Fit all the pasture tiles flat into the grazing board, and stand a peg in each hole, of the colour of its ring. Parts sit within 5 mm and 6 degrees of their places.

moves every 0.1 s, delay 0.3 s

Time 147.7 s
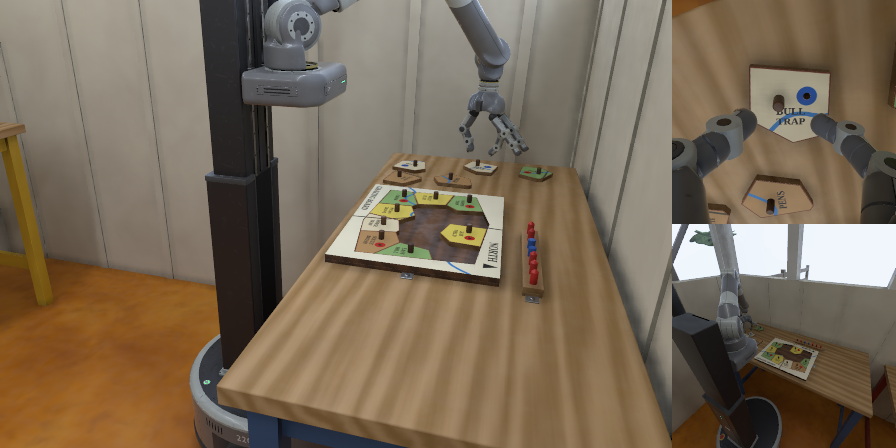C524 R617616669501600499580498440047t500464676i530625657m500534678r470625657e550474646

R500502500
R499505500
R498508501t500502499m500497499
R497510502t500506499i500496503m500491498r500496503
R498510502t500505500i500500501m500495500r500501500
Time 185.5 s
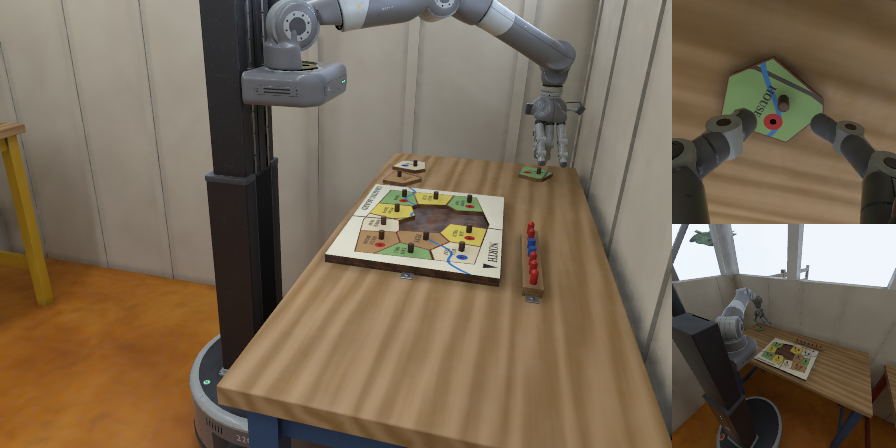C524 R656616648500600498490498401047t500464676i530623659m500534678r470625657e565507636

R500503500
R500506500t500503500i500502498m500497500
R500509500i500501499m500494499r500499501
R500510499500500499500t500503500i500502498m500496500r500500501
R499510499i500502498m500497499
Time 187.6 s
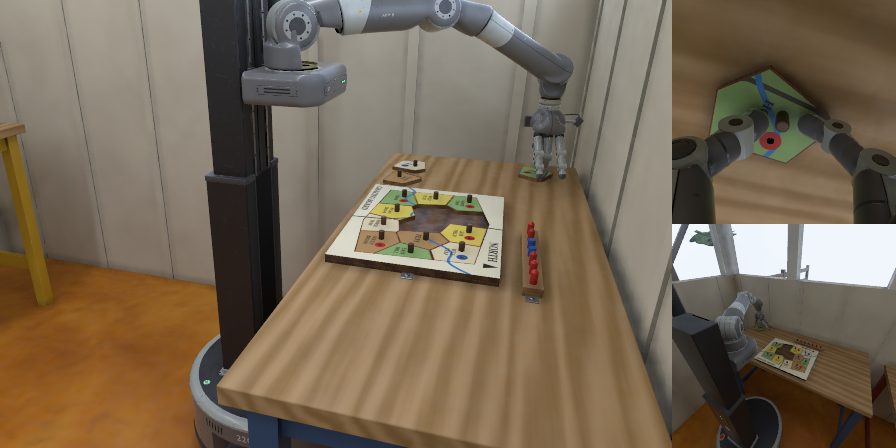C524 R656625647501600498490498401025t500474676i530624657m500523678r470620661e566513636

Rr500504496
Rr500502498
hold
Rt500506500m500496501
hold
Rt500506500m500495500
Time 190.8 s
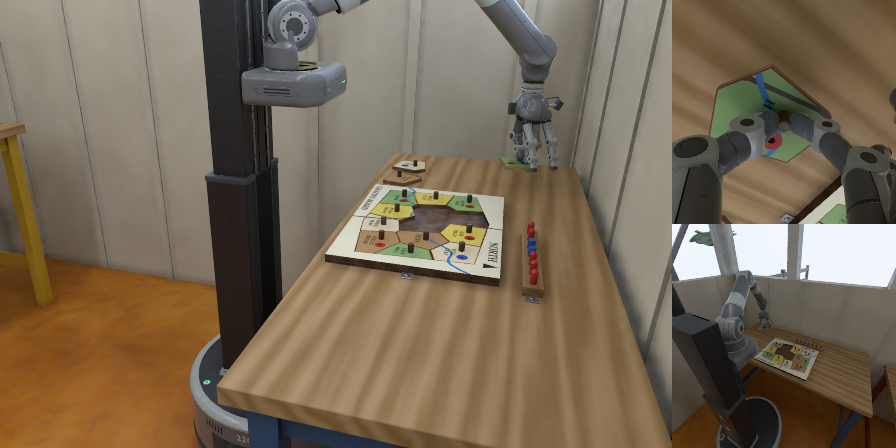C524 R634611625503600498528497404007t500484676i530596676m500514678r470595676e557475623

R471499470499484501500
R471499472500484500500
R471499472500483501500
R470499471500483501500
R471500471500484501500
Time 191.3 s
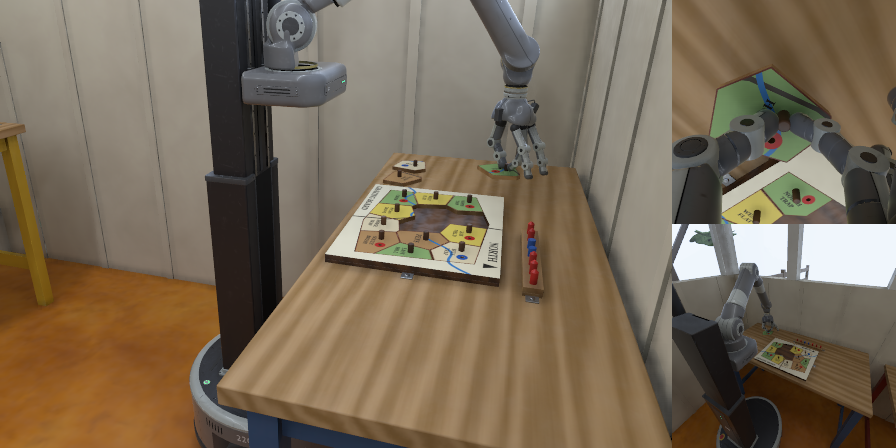C524 R618610608503600498557496418007t500484676i530596676m500514678r470595676e551465611

R471500471500484500500
R471500470500483500500
R472500469500483501500
R471500468500484501500
R470500468500484500500
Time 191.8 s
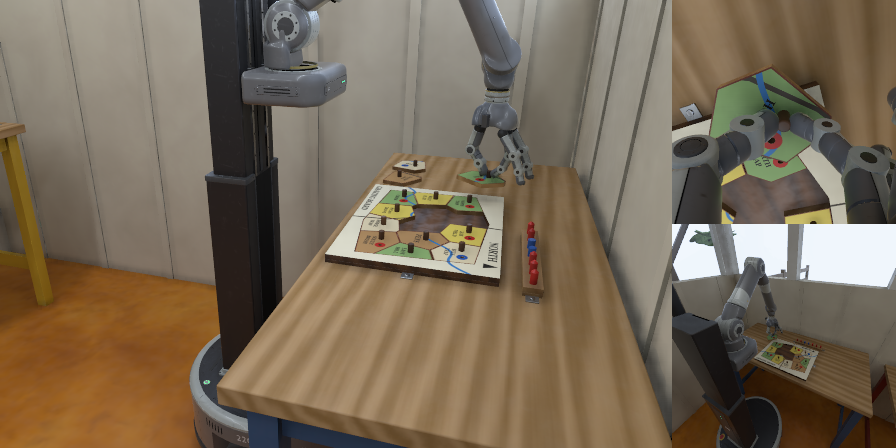C524 R602610593504600499581496441007t500484676i530596676m500514678r470595676e544457597

R469500469500483500500
R468499470500483500500
R468499469500484500500
R467500468500484500500
R467501468500484500500
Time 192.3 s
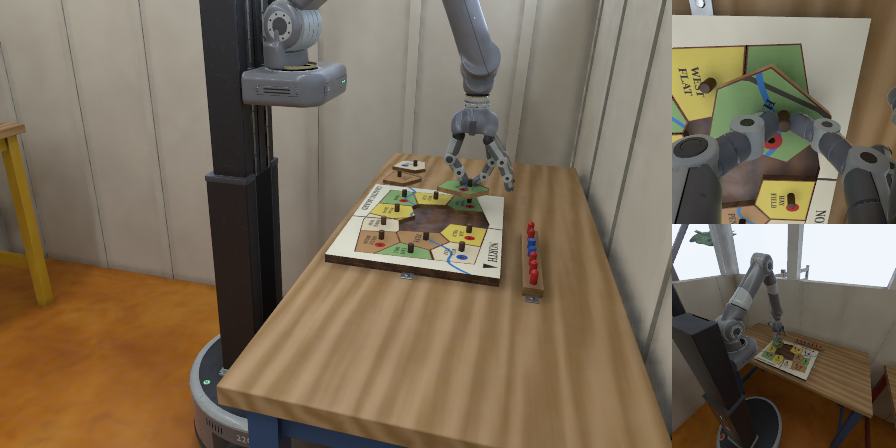C524 R585611576504600500596496471007t500484676i530596676m500514678r470595676e535453583

R467500467500485500500
R468503467500486500500
R470510468500487500500
R477515475500491500500
R487517487499495500500
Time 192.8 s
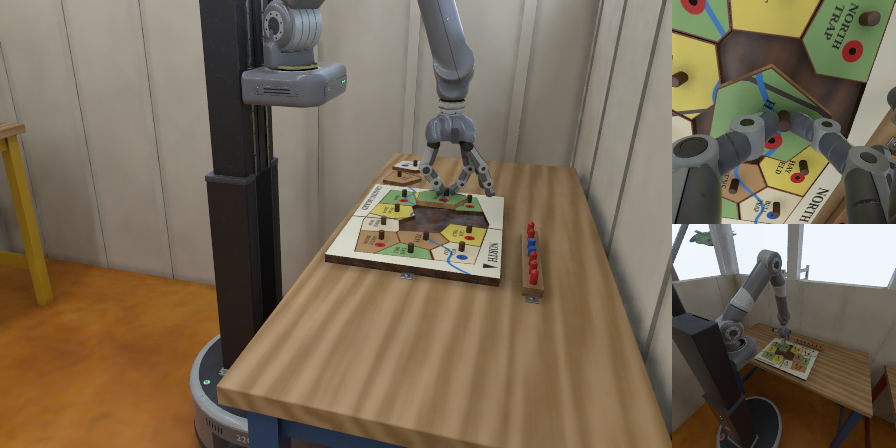C524 R567610559505600501600495503007t500484676i530596676m500514678r470595676e522451568

R495513496
R499506500
R500501500500500500500
hold
hold
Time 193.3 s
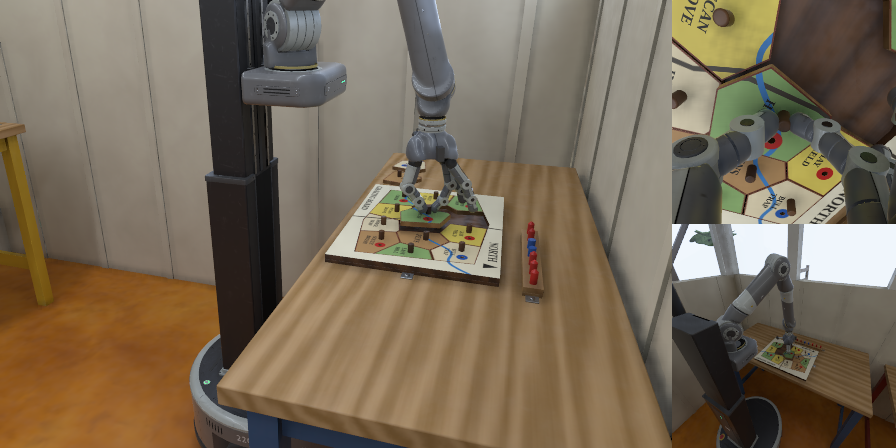C524 R556618548505600502598495518007t500484676i530596676m500514678r470595676e518455558

R500500501499499501500
R500501500498499501500
R500502500
R499503500
hold
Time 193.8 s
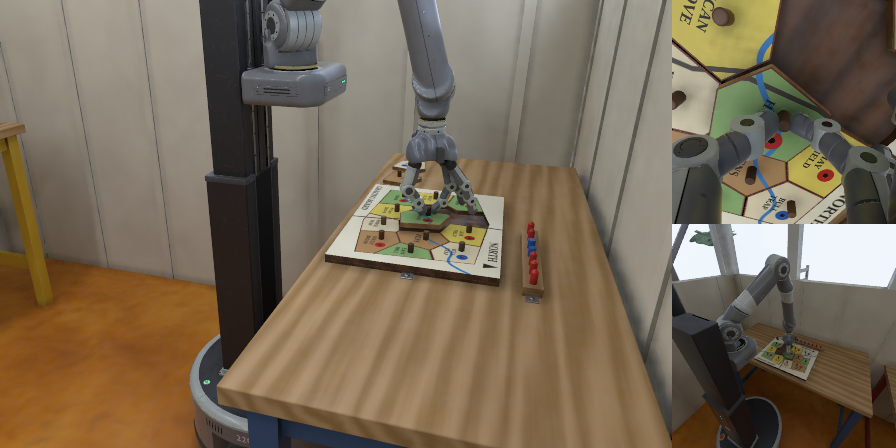C524 R556618548505600501598495519007t500484676i530596676m500514678r470595676e519455559

hold
hold
R500500501
R500502500
hold
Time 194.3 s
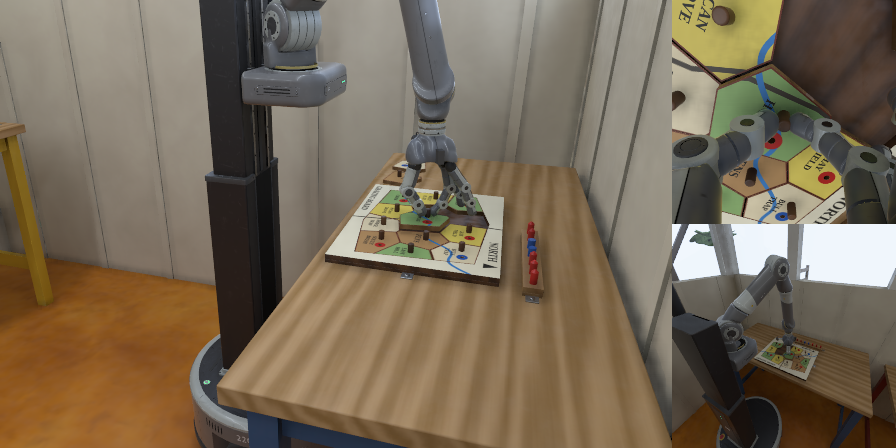C524 R556619548504600500598496519007t500484676i530596676m500514678r470595676e520456559

R500502500
hold
R500502500
hold
R500502499
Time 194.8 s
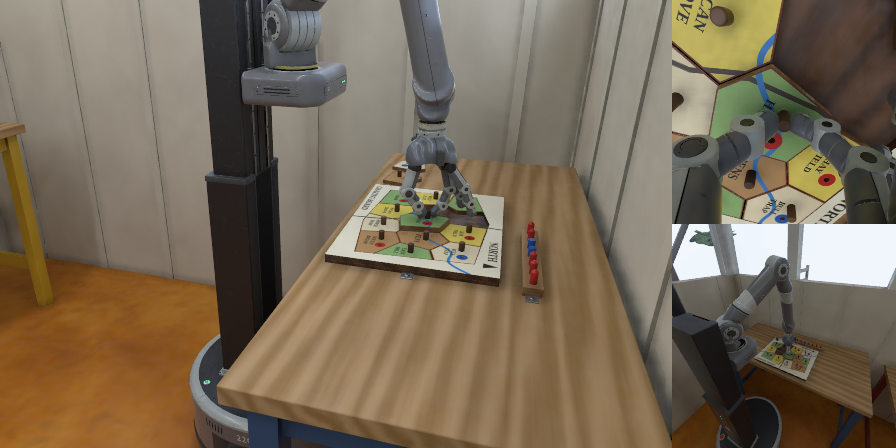C524 R556620548504600500598496519007t500484676i530596676m500514678r470595676e521456559

R500502499
R500503500
R500503501
R500502501
R500501500
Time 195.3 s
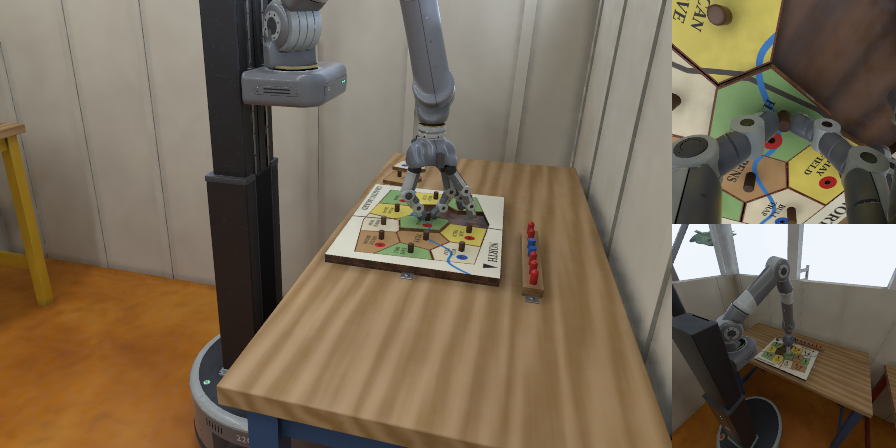C524 R556621548504600500598496519007t500484676i530596676m500514678r470595676e522457559

R500501500500499500500
R500501500
R500501500
R500501500
R500501500
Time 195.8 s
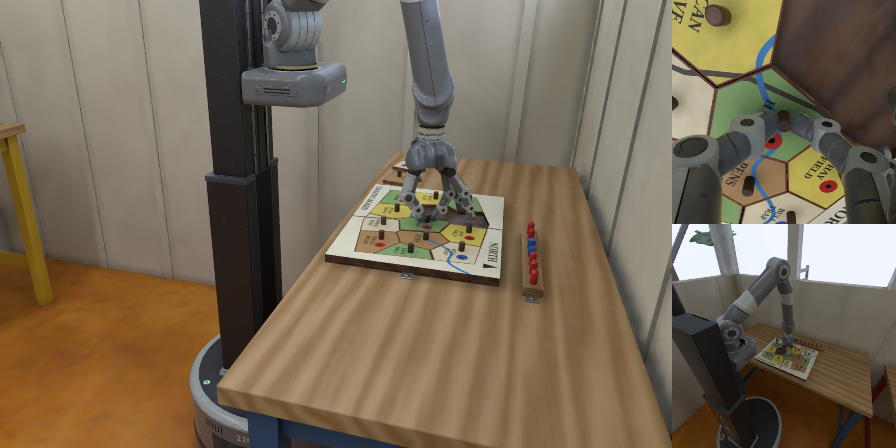C524 R556623548504600500598496520007t500484676i530596676m500514678r470595676e523458559

R500501500
R500502500
R500500500
hold
hold
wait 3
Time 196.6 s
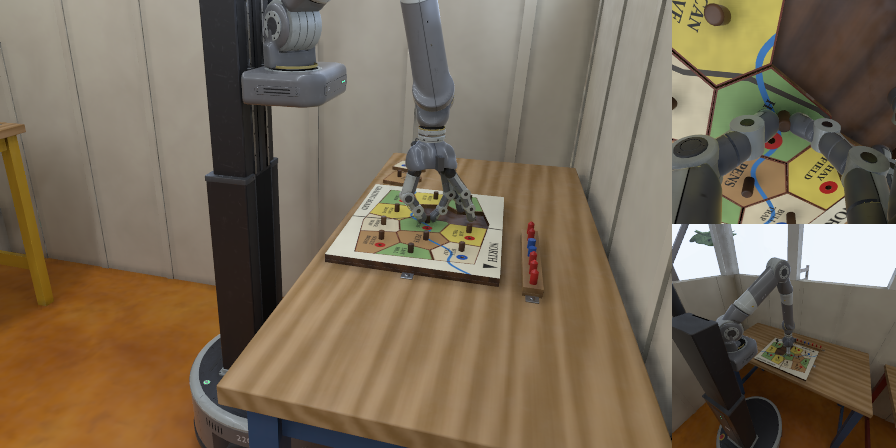C524 R556623548504600500598496520008t500483676i530595676m500515678r470595676e523459559

Rt500509496i500499500m500484493r500499500
Rt500504499m500493498
Rt500499500i500501500m500501500r500501500
Rt500498500i500501500m500502500r500501500
Rt500497500m500503500
Rt500496500m500503500
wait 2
Rt500498500m500501500
R500499500t500495500i500514492m500504500r500514492
R500498500t500496500i500520488m500502500r500517491
R500497500t500494500i500520487m500506500r500520488
R500497500i500514490r500516489
Ri500510492r500510492
Ri500507494r500508493
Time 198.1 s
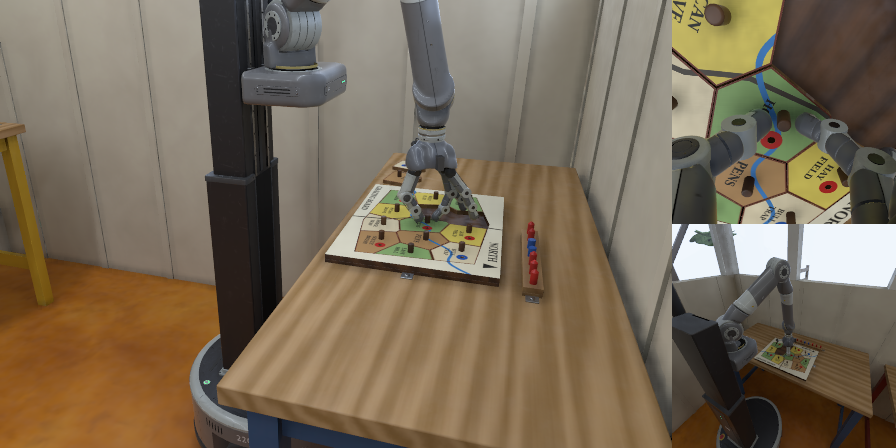C524 R556623548504600500598496520021t500476676i530606671m500521679r470606671e523458559

Ri500505496
Rr500505496
R500499500
R500490501500501500500
R499480503
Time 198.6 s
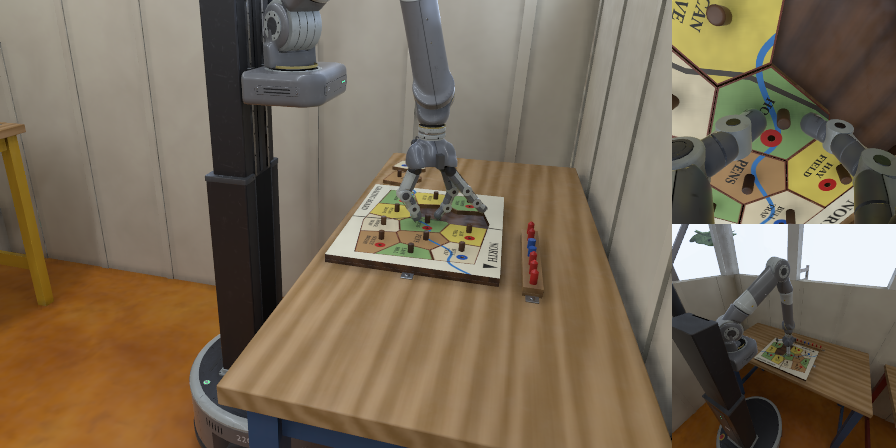C524 R556622548504600500598496520029t500472676i530623658m500525679r470620661e522458559

R498478518500496500500
R497483536500489501500
R499490544500484501500
R500495545500482501500t500499500m500502499
R502498544500482500500
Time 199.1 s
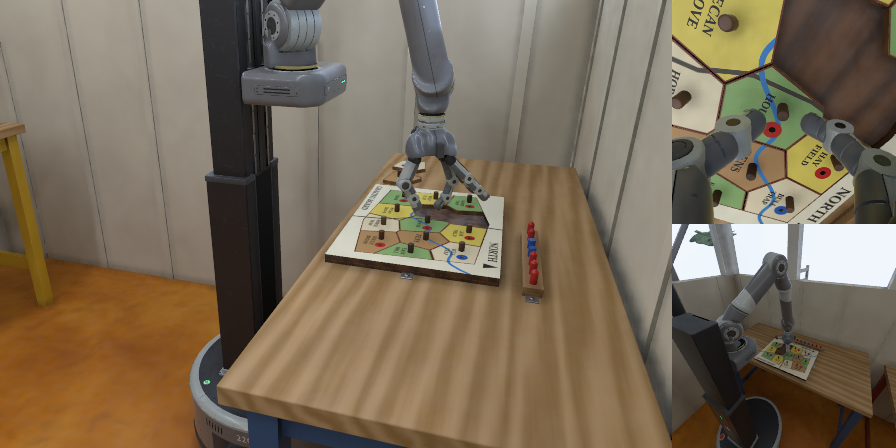C524 R556615551504600500598496521030t500472676i530625657m500525679r470625657e518452563

R503499544501483500500t500498500
R504498544501483501500m500502500
R505498542500482501500t500498500m500502500
R505499542500482501500t500498500
R505500542500483500500t500497500m500503500
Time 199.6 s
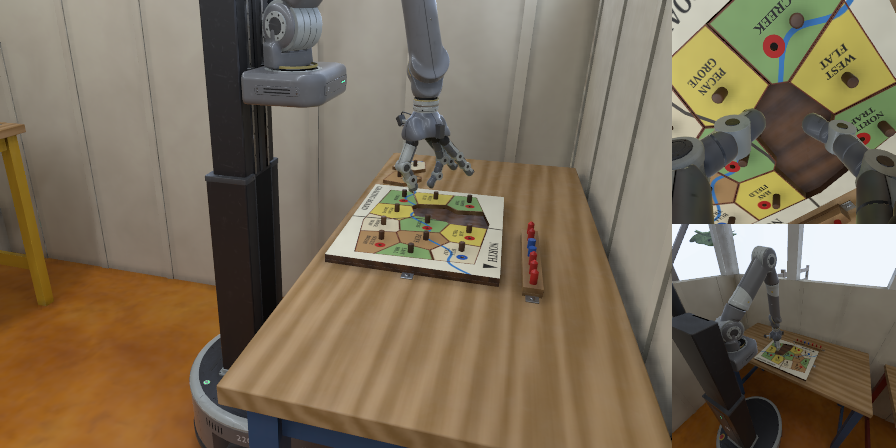C524 R555612577504600501585496552032t500471676i530625657m500527678r470625657e523447577

R504501540500483500500
R503501539501482501500t500497500m500503500
R501500537501482501500
R499500535500483500500t500497500m500502500
R496501533500483500500t500498500
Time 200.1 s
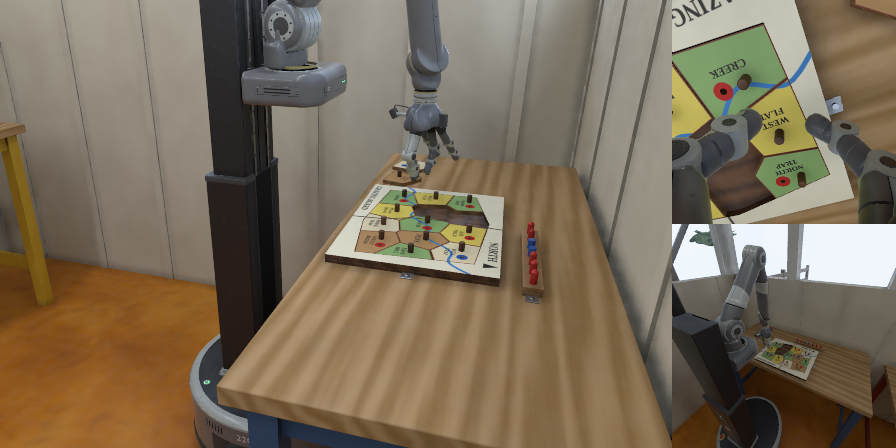C524 R557611600502600501563498578038t500468676i530625657m500530678r470625657e530446593

R494501532500482500500t500498500m500502500
R487501530500482500500m500502500
R479502529500483500500t500498500m500502500
R481504534500483500500
R489506540500484501500
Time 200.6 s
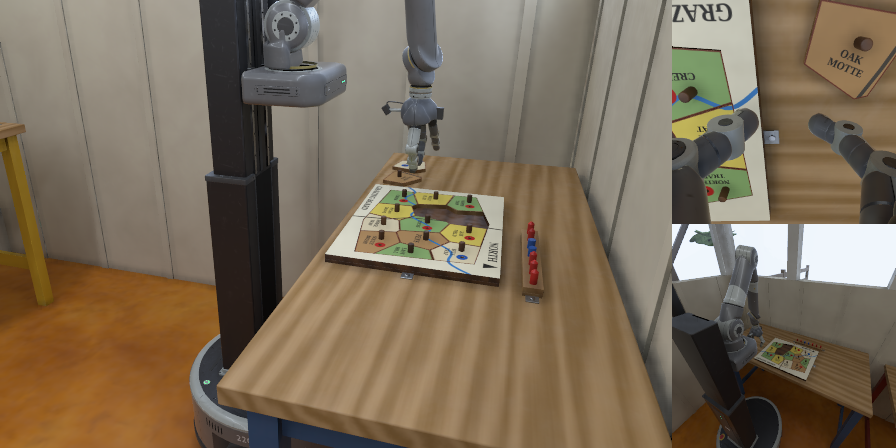C524 R556612620501600502532498595044t500465676i530625657m500532678r470625657e533446605

R495506535500488501500
R499505524500492500500
R501503513501496500500
hold
hold
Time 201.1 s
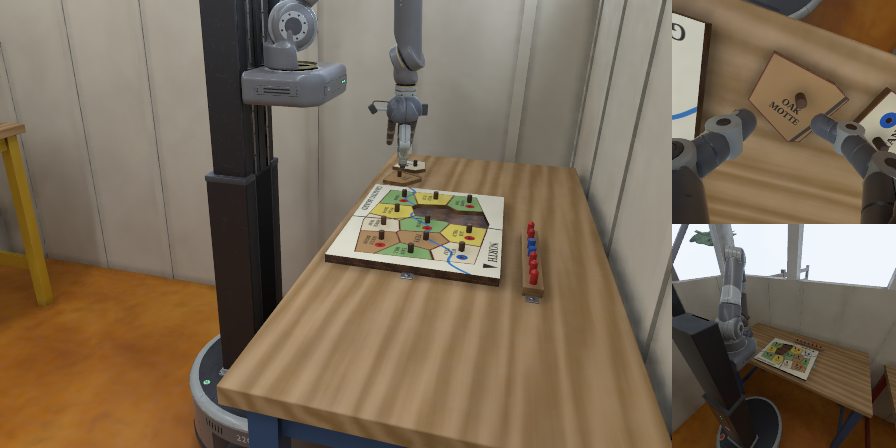C524 R547614639499600501502499600047t500463676i530624657m500534678r470625657e533447622

R499500499500500500500
R499500500
hold
hold
R500503500
